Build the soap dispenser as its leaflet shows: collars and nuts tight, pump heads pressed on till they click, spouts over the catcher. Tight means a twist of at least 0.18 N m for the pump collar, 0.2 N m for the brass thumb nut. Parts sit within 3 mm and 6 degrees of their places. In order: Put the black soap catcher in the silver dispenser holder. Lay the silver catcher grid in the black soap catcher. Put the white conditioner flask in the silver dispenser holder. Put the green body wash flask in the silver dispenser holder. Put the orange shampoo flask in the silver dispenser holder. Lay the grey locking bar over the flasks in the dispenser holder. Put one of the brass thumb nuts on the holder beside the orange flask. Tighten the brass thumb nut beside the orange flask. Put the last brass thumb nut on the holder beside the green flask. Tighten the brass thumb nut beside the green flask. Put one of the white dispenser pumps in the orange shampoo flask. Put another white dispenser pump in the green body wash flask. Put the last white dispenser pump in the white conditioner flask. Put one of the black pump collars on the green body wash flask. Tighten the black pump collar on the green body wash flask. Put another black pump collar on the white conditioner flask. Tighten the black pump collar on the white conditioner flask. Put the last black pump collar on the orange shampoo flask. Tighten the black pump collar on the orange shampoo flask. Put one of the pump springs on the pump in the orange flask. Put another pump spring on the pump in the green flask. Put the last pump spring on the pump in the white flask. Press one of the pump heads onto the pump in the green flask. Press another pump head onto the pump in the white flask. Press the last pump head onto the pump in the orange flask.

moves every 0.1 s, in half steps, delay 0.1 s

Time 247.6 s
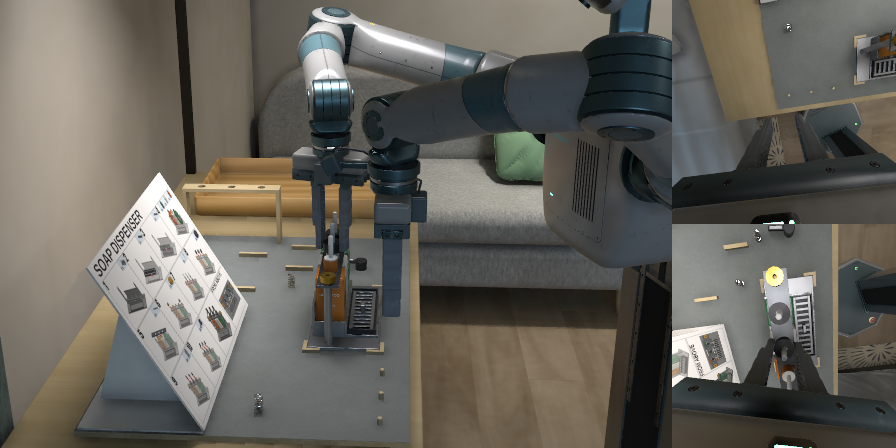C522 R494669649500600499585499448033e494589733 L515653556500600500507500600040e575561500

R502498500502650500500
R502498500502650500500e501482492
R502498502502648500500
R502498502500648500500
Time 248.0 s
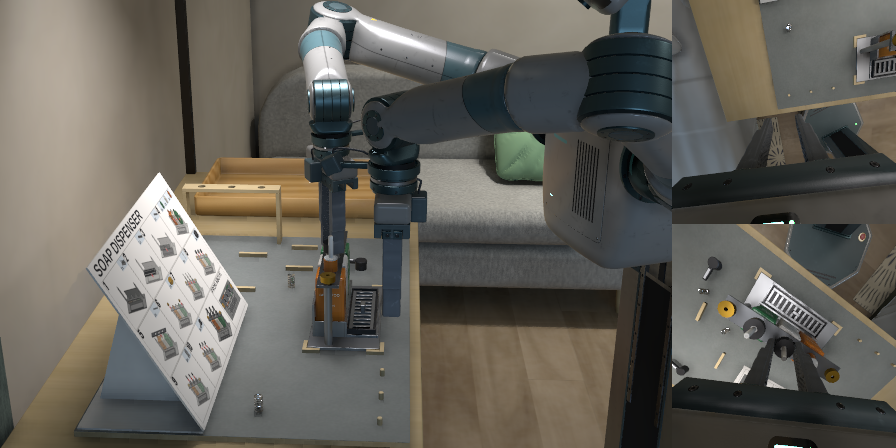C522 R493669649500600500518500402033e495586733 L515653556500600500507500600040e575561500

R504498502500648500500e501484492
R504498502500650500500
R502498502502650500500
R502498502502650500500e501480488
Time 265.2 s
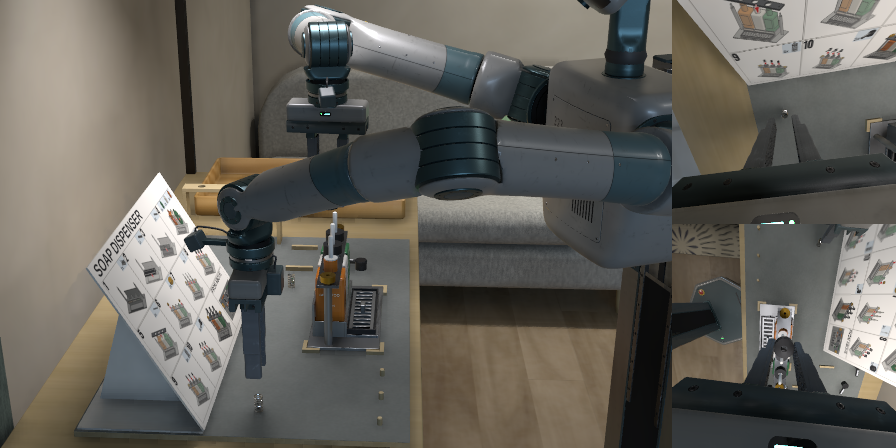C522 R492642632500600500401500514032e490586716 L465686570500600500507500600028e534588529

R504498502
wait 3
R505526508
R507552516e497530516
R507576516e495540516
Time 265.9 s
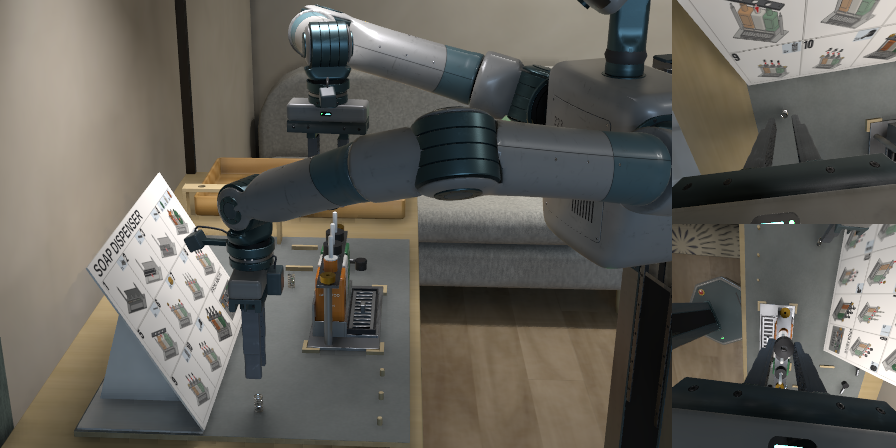C522 R492643633500600500401500514032e490586717 L465686570500600500507500600028e534588529

R505578512
R502562504
R502542502
R502522500
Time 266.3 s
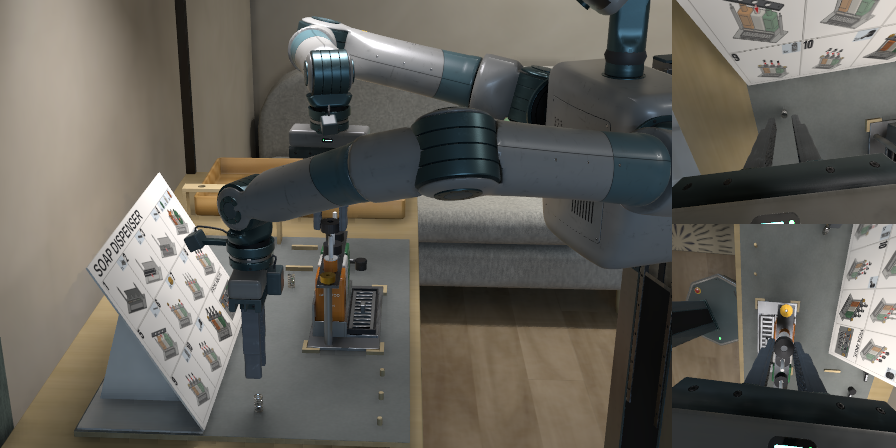C522 R493656635500600500401500514032e489593719 L465686571500600500507500600028e534588529

R502514500
R502508500
R502508500
hold
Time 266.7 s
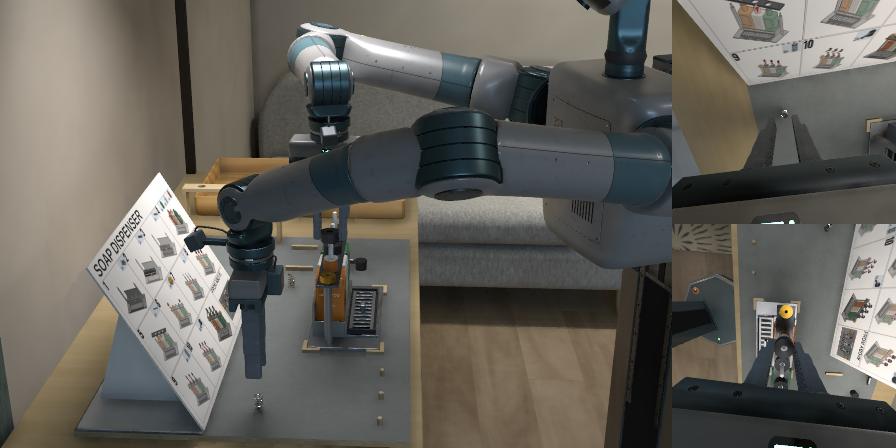C522 R493659635500600500401500514032e489594719 L465686570500600500507500600028e534588529

R504502500
hold
hold
hold
hold
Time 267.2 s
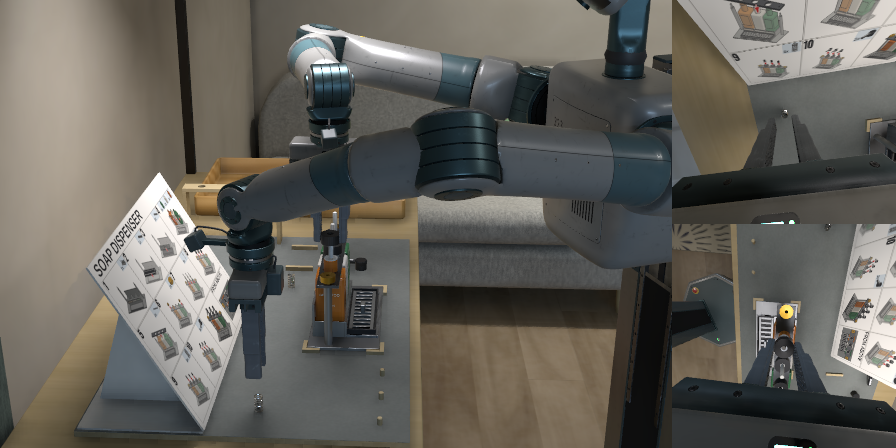C522 R493660635500600500401500514032e489595719 L465686570500600500507500600028e534588529

R504500500
R504502500
R504506500
R502508500
R502508500
R502506500
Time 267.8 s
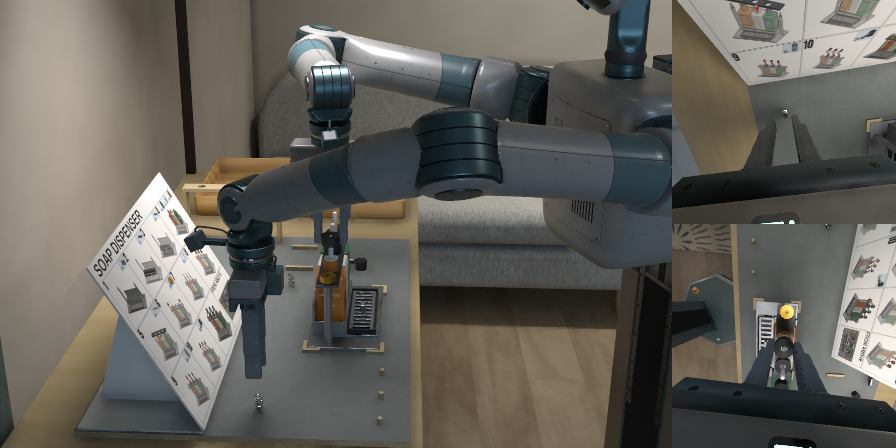C522 R493660635500600500401500514032e489595719 L465686570500600500507500600028e534588529

hold
hold
hold
R502510498
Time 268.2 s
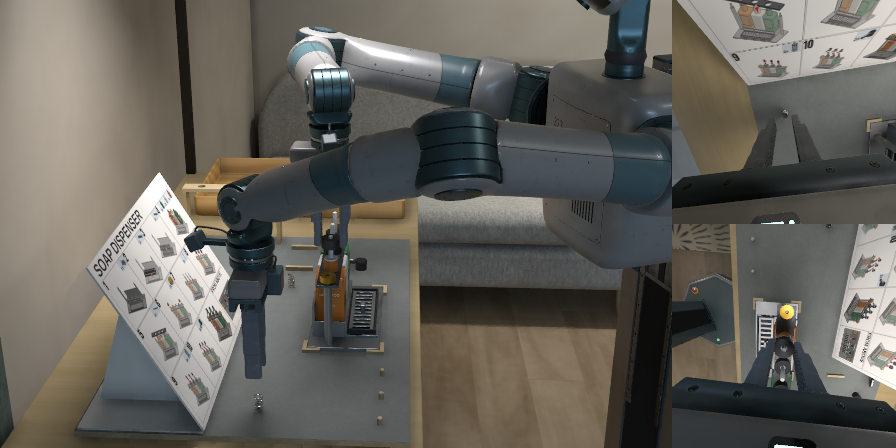C522 R493661635500600500401500514032e489596719 L465686570500600500507500600028e534588529

R502522498
R504528498
R504526500
R504518500
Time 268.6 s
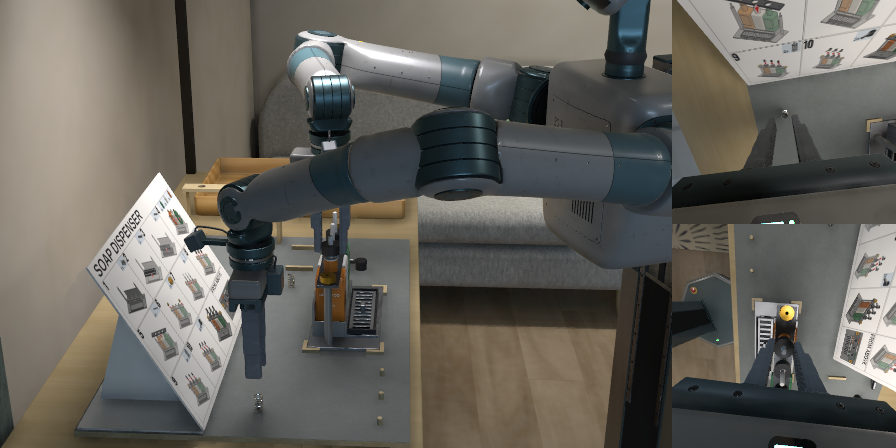C522 R493665635500600500401500514032e488598719 L465686570500600500507500600028e534588529

R502512500
hold
R502502500500500500514
R502502500500500500508
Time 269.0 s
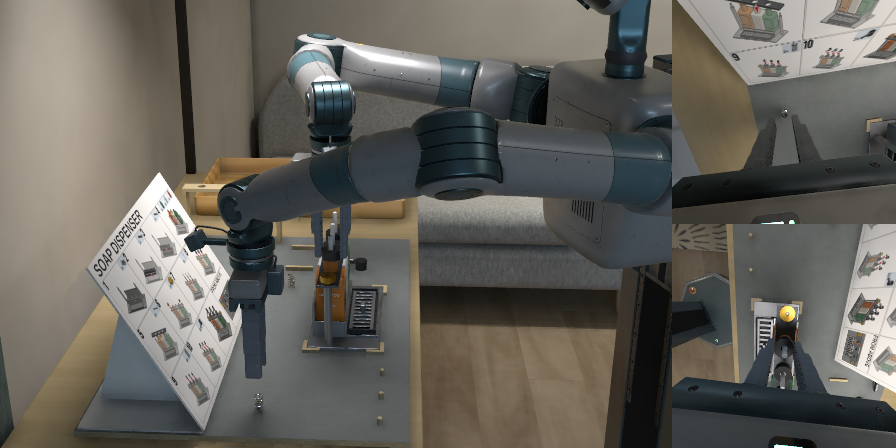C522 R493667635500600500401500514032e488599719 L465686571500600500507500600028e534588529

hold
hold
hold
hold
hold
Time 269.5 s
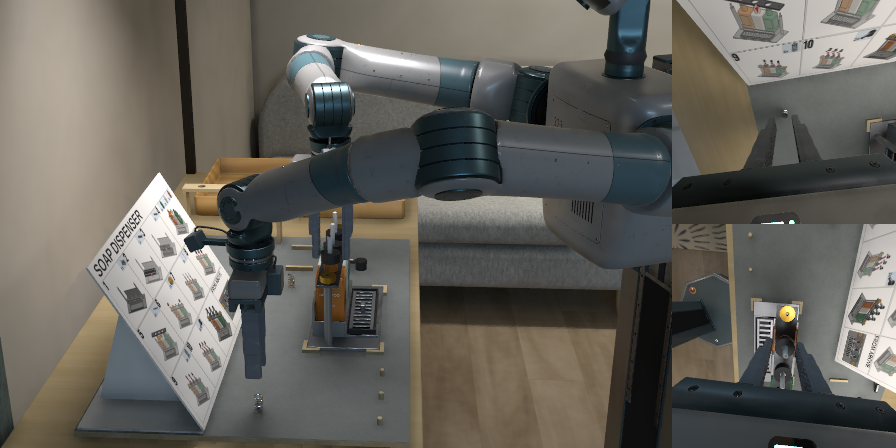C522 R493667635500600500401500514040e488600719 L465686571500600500507500600028e534588529

R502502500
R502506500
R502506500
R502504500500500500460
hold
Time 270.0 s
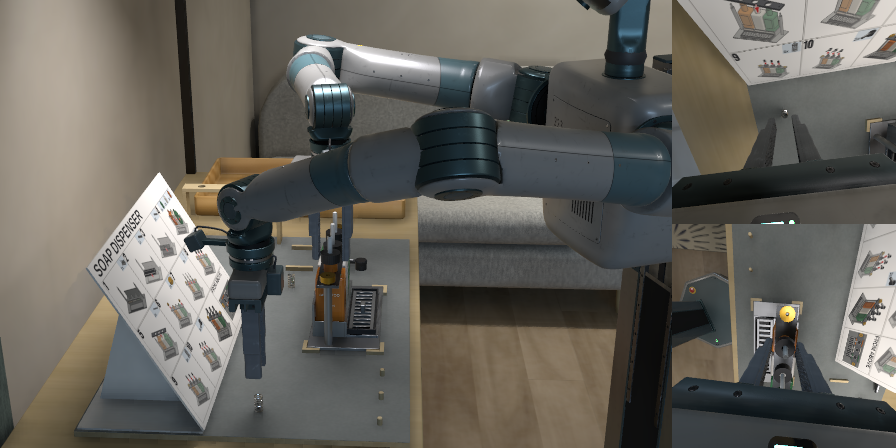C522 R493668635500600500401500514040e488600719 L465686570500600500507500600028e534588529

hold
hold
R502498500500508500500
R502498500500546500500
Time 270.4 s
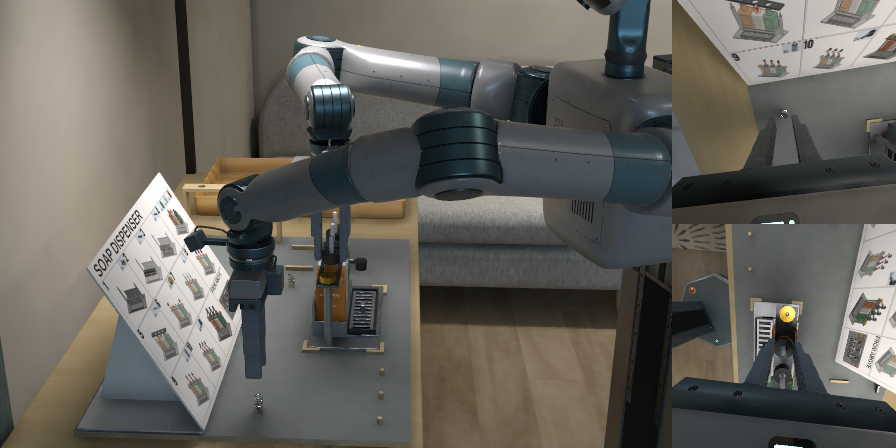C522 R493668635500600500401500514032e488600719 L465686570500600500507500600028e534588529

R502500500500592500500e500492500
R502500500500626500500
R502500500500642500500
R504500500500646500500e502486496
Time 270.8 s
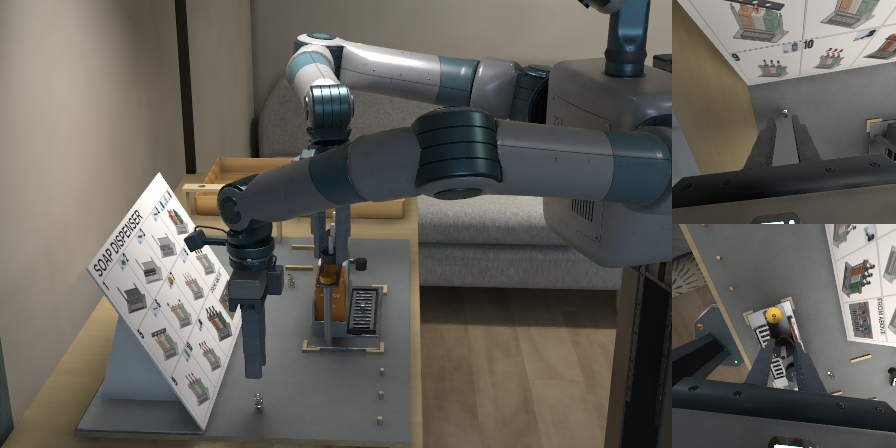C522 R493668635500600500419501559032e488599719 L465686570500600500507500600028e534587529

R502500500502648500500
R502500500502648500500
R502500500502648500500e501484492
R502500500502648500500
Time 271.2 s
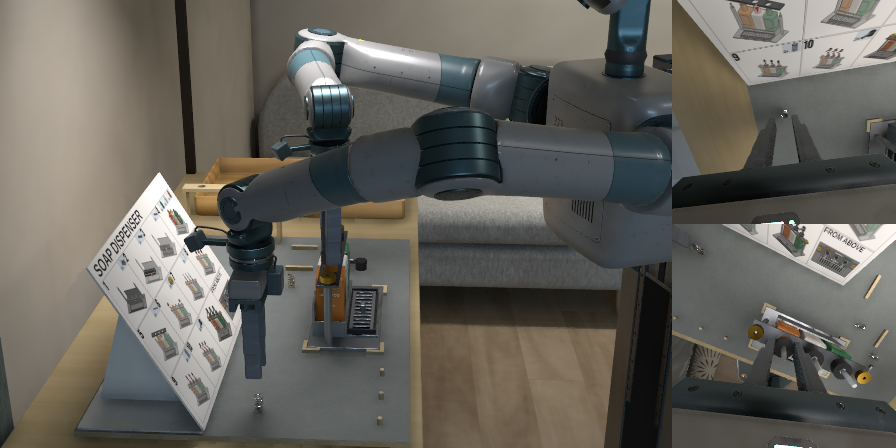C522 R493668634500600499490501599032e488597719 L465686570500600500507500600028e534588529

R504500500502648500500
R504500502500648500500
R504500502500648500500e502484494
R502498502500648498500
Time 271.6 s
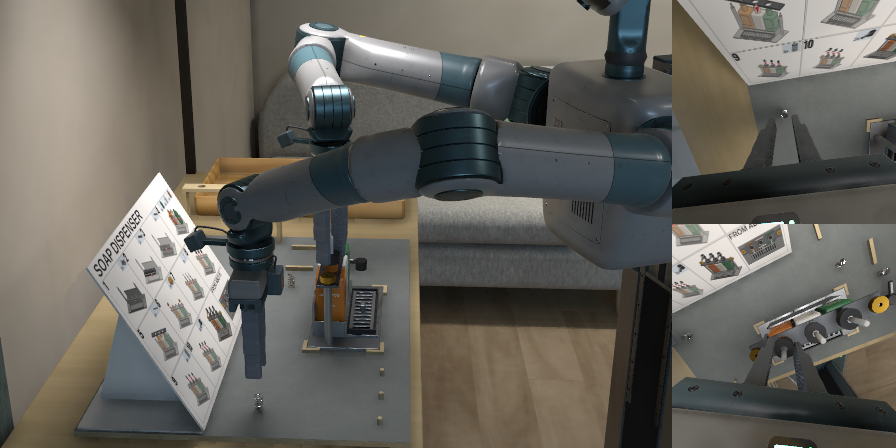C522 R493668634499600499567501574032e489594719 L465686570500600500507500600028e534588529

R502498500502648498500
R504498500502648498500
R504500500502648498500e501482490
R504500500500650500500
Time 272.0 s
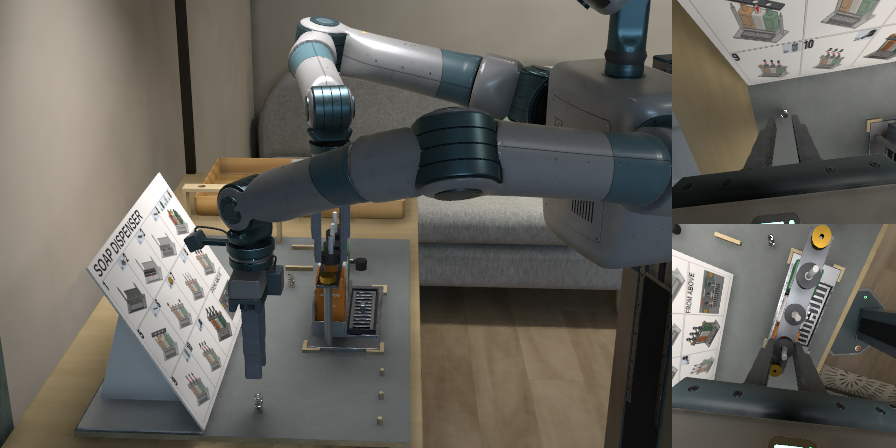C522 R493669634499600500600501500032e489592719 L465686570500600500507500600028e534588529

R504500502500650500500
R504500500500648498500
R504500500500648498500e502486496
R504500500500648498500
